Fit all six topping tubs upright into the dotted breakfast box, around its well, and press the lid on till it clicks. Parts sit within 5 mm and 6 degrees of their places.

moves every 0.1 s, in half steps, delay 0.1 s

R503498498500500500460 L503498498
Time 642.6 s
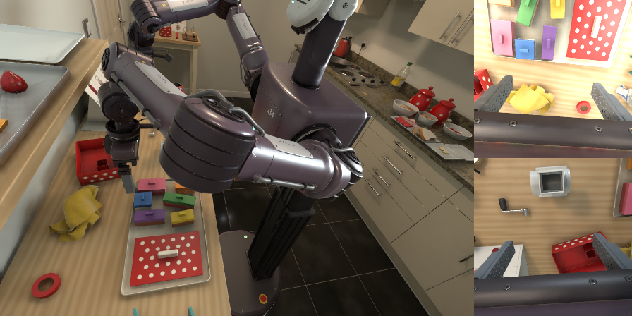C541 R430614457500600500524500403110e498527487 L449618355500600500523500403110e500541302

R504498500500496500460
R507500500500488500460
R514502503500476500500
R518504506500468500460
R523504507501464502460
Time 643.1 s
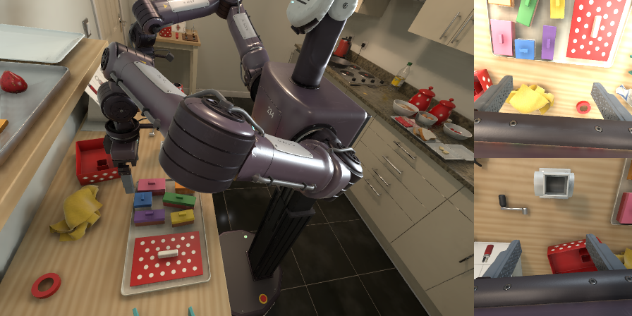C541 R431614458500600500536500407083e499527488 L449618355500600500523500403110e500541302

R530504510501462502460
R538504512500462500465
R543504516500462500500
R547506518500462500500
R549506519500462500500e535492511
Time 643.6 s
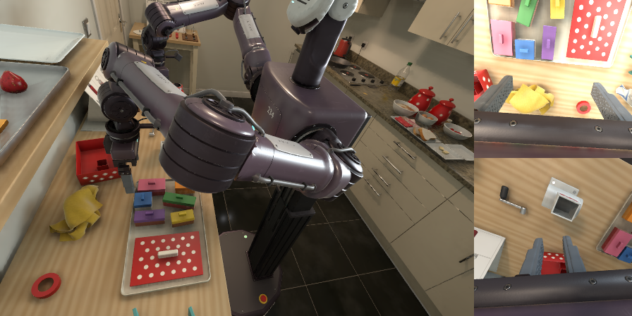C541 R440616461500600500567500426026e506528493 L450618355500600500523500403110e500541302

R552504520502464499500e539484506
R551502518502464499500e538494512
R551504518500462500500e537504517
R552506520500462500500
R553506521500464500500
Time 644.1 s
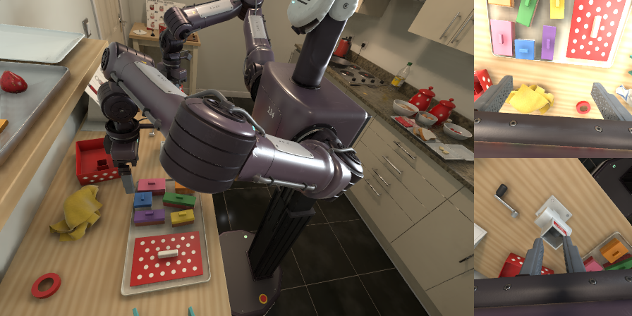C541 R455618467500600500591500458026e521528499 L450618355500600500523500403110e500541302

R552506520502464499500
R552504520502462499500
R552504520500462500500
R551504518500462500500
R550504521502462499500
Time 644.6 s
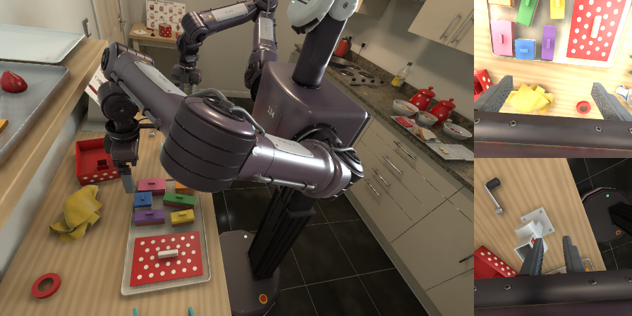C541 R467620473500600500599500489026e532528502 L449618355500600500523500403110e500541302

R550504521502464499500
R549504519500464500500
R548502517500462500500e546500495
R544500515500462500500e542508500
R533500512500470500500e529510501
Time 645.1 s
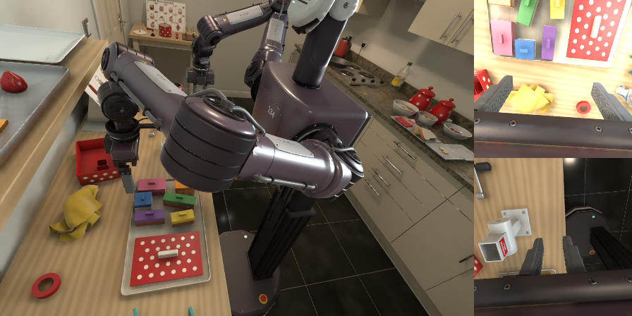C541 R480621478500600500597500525026e547527500 L450618355500600500523500403110e500541302

R521500508500480500500e514512503
R513500502502488499500e503510505
Re496504505
R502498499500500500500
hold
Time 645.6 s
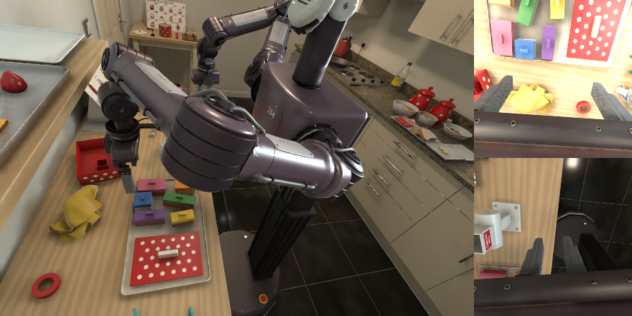C541 R483622480500600500592500538026e553529500 L449618355500600500523500403110e500541302

hold
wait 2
R505496497
hold
R506498499
hold
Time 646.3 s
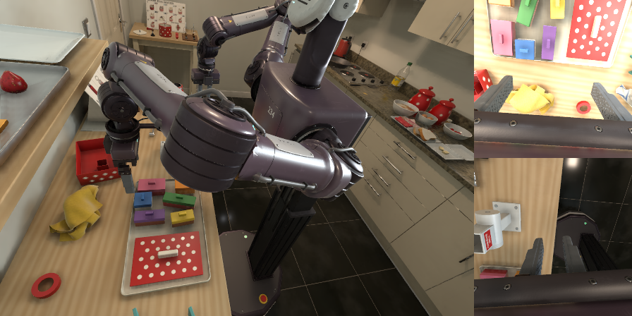C541 R484621480500600500593500538026e553529500 L449618355500600500523500403110e500541302

hold
hold
B499499504
B496498511
B493496519
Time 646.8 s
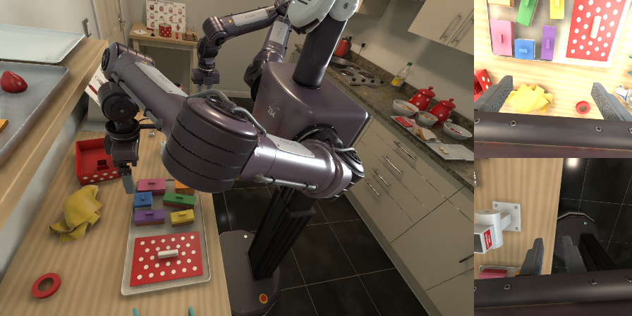C541 R483622479500600500592500539026e553529500 L450618354500600500524500403110e501541302

B490495526
B487493533
B485492539
B483490546
R502498499 B480489553
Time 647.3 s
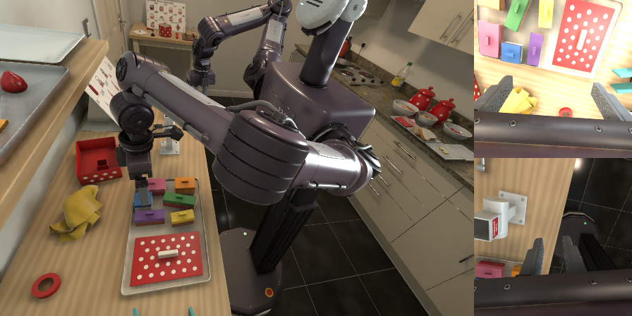C541 R479621474500600500587500550026e546529503 L461618345500600500536500407110e516541300

B478487559
B477486563
B475485568
B473484572
B472483575
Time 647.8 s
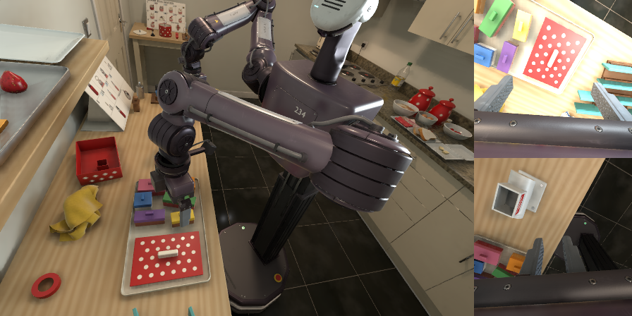C541 R470621460500600500570500571026e526529506 L488618331500600500560500420110e555541302

B472482578
B471482580
B470482581
L503500501 B470482581
B471482582
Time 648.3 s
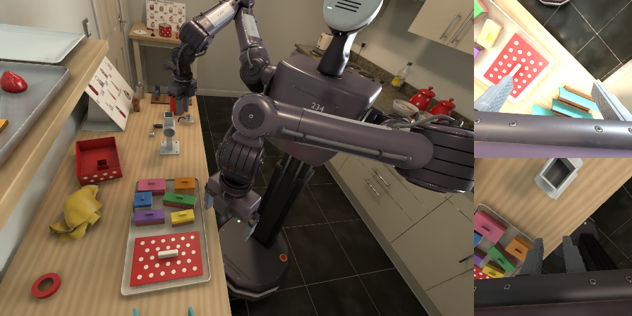C541 R466621444500600500548500588026e509529504 L518618325500600500579500439110e587541314

B471482581
B471482580
B471482577
B473483574
B474485571
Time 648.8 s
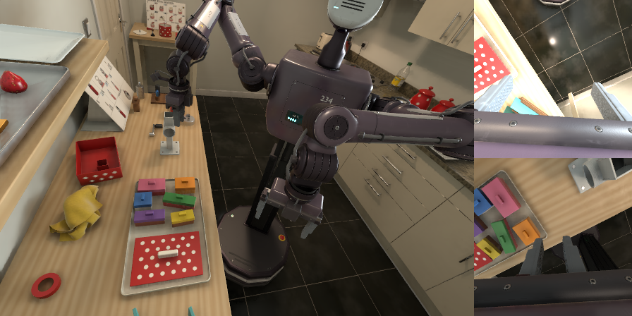C541 R467621425500600500519500598026e489529495 L552619327500600500594500466110e621541338

B476486566
B477486562
B479487556
B481489550
B484491544
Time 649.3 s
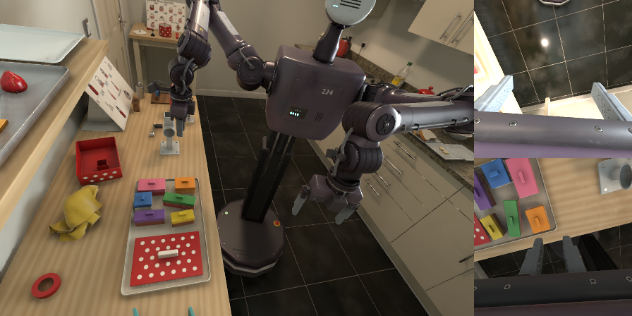C541 R471621411500600500495500600026e476529484 L577619337500600500599500489110e642541364

B486492538
B489494531
B491496523
B494497516
B497498508
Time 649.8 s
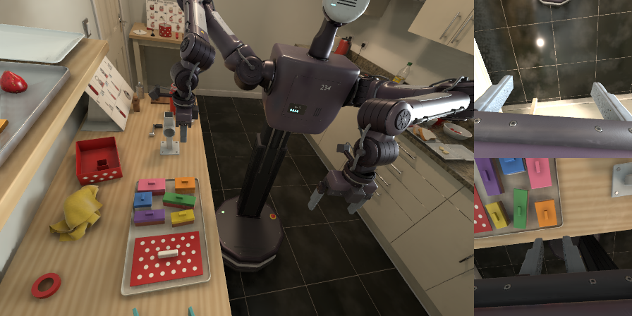C541 R475621405500600500483500599026e470529476 L589619344500600500600500502110e652541382

hold
hold
hold
hold
hold
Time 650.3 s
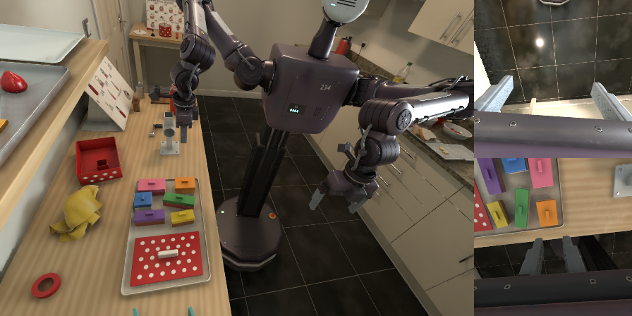C541 R475621404500600500482500598026e469529476 L589619344500600500600500502110e652541383

R502502503 L502502503
R502512503e496514493 L502512503e496514498
R501526502e497528495 L501526502e494530499
R501538502e497540495 L501538502e496540498
R501546502e495542491 L502548503e498546497
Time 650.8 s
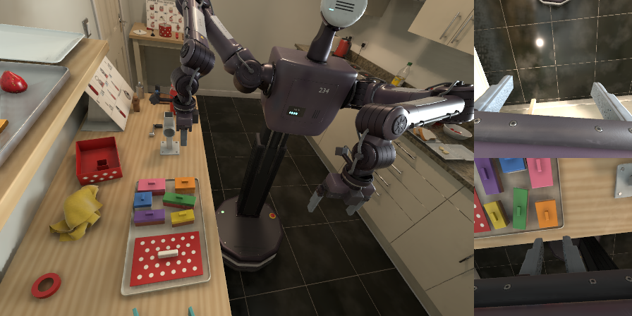C541 R475627404500600500482500598026e469535476 L589624344500600500600500502110e652547382

R502546503e495542491 L504548502e498544497
R502540503e496540493 L504542502e497540499
R504534502e500538496 L502534503e496538500
R504536502e500540496 L502536503e497542499
R502542503e497544495 L502542503e496544498
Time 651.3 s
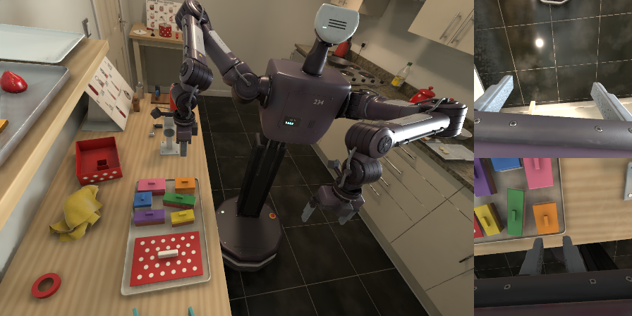C541 R475638404500600500482500598026e469543476 L589635344500600500600500502110e652556382

R501540502e497544495 L501540502e496542498
R501540502e497542495 L501540502e496542498
R501538502e497540495 L502538503e497540499
R502538503e497540495 L504538502e497540499
R502532503e499538498 L504534502e497538499
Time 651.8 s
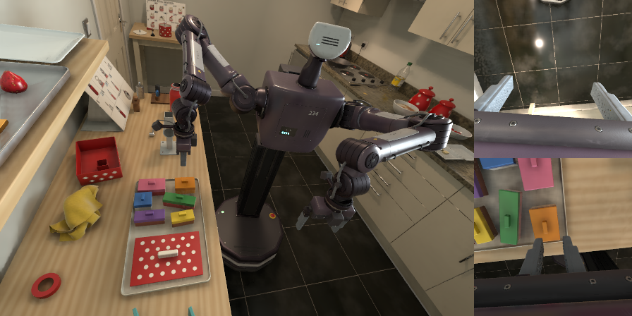C541 R475650404500600500482500598026e469555475 L589647344500600500600500502110e652568382

R502522503e503534501 L502524503e496532500
Re502518499
hold
hold
hold
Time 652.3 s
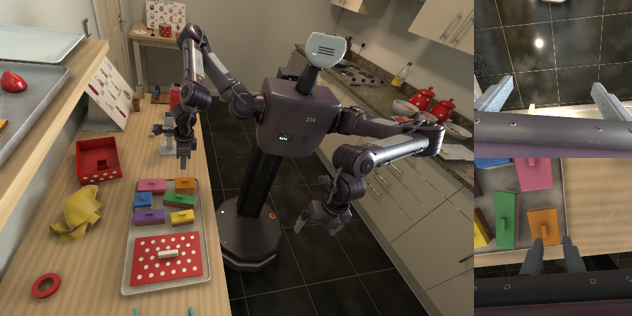C541 R475654404500600500482500598026e470561476 L589651344500600500600500502110e652574383

hold
R507502493500498500500
R512506485500496500500
R510520482500494500500
R509534485500494500500
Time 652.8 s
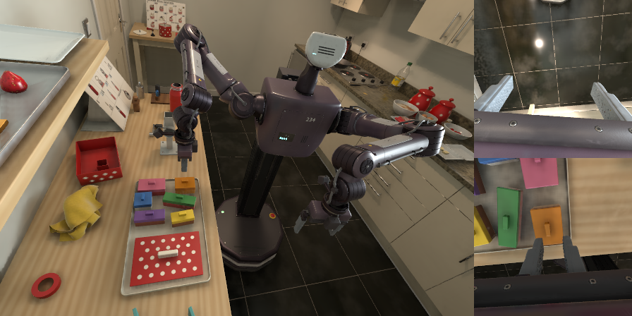C541 R476655402500600500480500598026e468562474 L590651344500600500600500502110e652574383

R506548491
R504556500
R504554502
R502544503
R502530503
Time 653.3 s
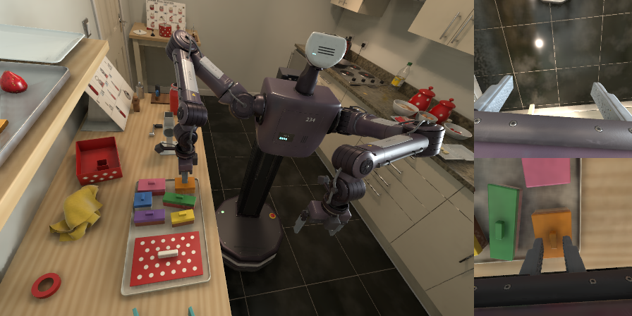C541 R477669400500600501478500598026e462566466 L589651344500600500600500502110e652574383

R501518502
hold
hold
R502498503498500501474
hold
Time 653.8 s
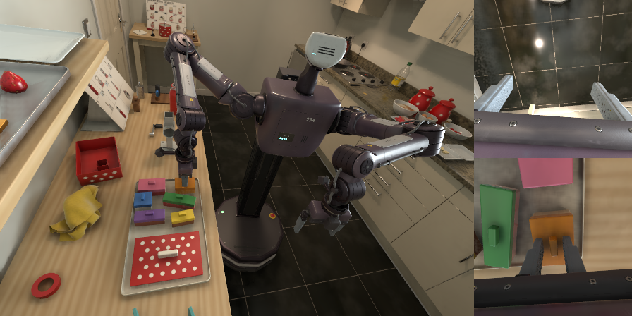C541 R477673400500600500478500598026e461567464 L589651344500600500600500502110e652574383

hold
hold
hold
hold
hold
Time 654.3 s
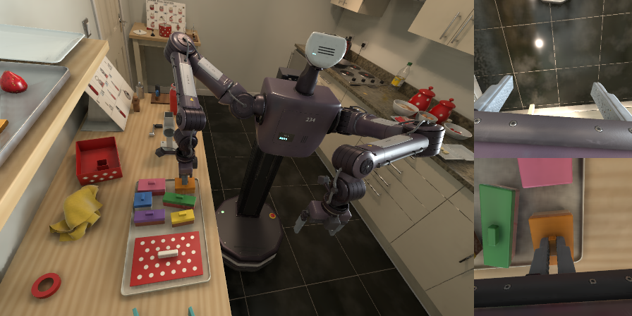C541 R477673400500600500478500598009e461567464 L589651344500600500600500502110e652574383

hold
R501496502
R501484502
R501466502
R502434503
R500412504
R490426504500506500500
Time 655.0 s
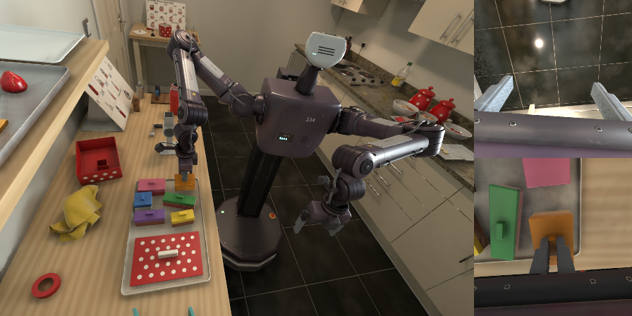C541 R477665400500600500478500598009e463565468 L589651344500600500600500502110e652574383

R473454502502516499500
R443480502502526499500 L500500500
R418494504500532500500
R410498506500534500500
R410498506499534503500
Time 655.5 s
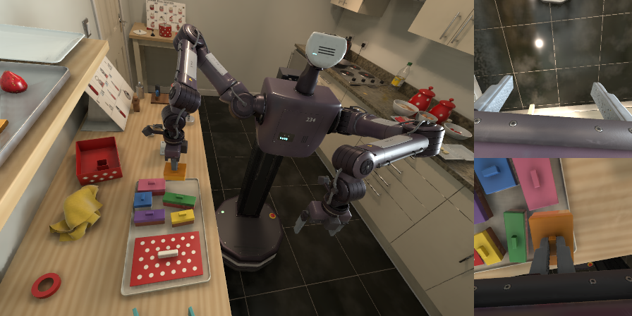C541 R462654400501600500499500600009e468562472 L589651344500600500600500502110e652574382

R410498506499534503500
R412496505501534502500
R411496504501534502500
R409498505498534501500
R410498506498536501500
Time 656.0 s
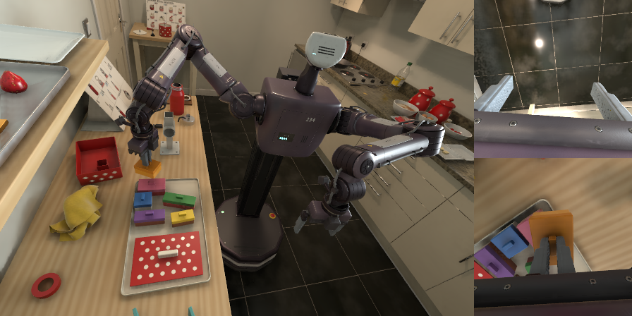C541 R439654401500600500529499596009e466562468 L590651344500600500600500502110e652574383

R410498506501536502500
R412498505501534502500
R412498505498534501500
R412498505498534501500e485508441
R411500504501534502500e487510430
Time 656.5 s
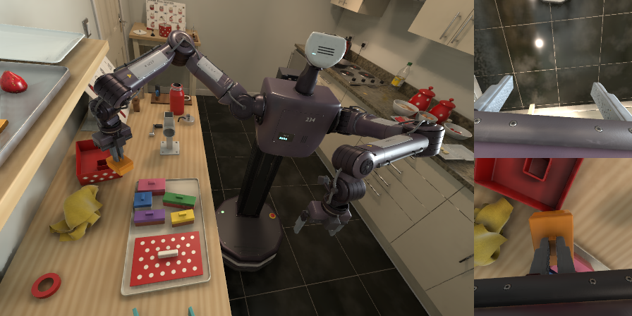C541 R411654403501600500562500579009e460566456 L589651344500600500600500502110e652574383

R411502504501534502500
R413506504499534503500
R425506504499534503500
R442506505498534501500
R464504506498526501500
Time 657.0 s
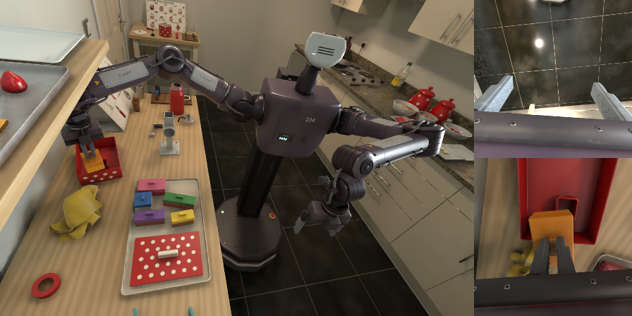C541 R389656403500600500582500557009e456573440 L589651344500600500600500502110e652574383

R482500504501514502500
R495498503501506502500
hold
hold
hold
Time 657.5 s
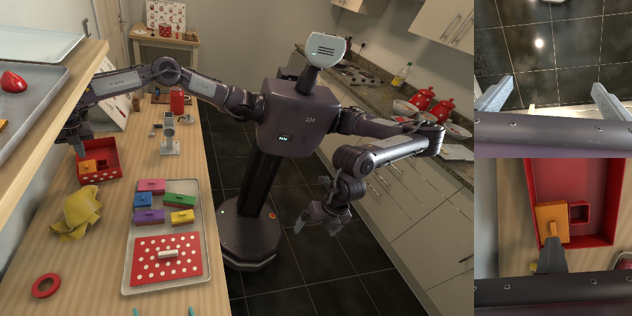C541 R383657404500600500589500546000e455577434 L590651344500600500600500502110e652574383

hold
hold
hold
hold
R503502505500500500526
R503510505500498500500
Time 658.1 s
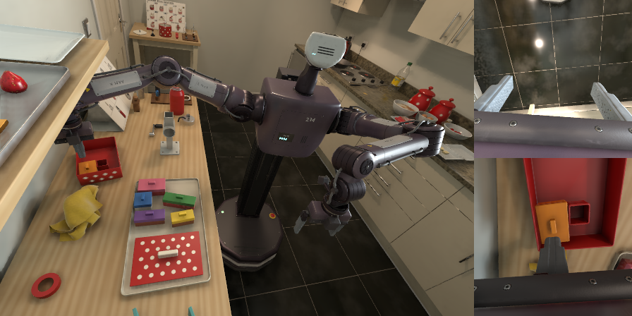C541 R383657404500600500589500546000e455578434 L589651344500600500600500502110e652574383

R504518507500496500500
R504524510498496501500
R503530508
R503532505500498500500
R503532505
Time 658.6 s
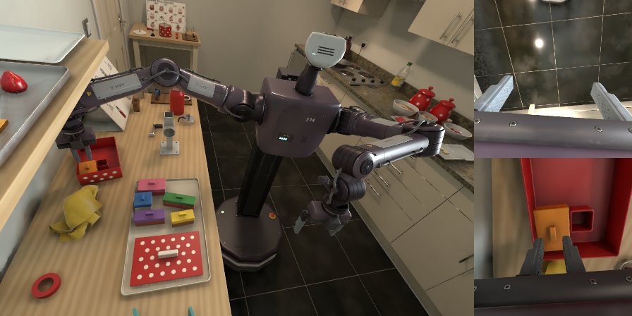C541 R383664405500600500588500548026e454580436 L589651344500600500600500502110e652574383

R505530504
R504524502
R504520502
R505514504
R505508504
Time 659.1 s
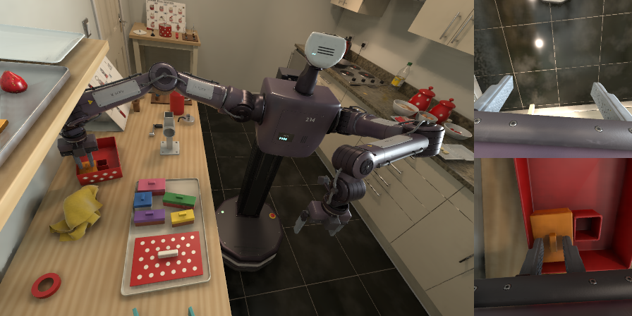C541 R383672405500600500587500549026e453584436 L589651344500600500600500502110e652574383

hold
hold
R505496504500500500474
hold
hold
hold
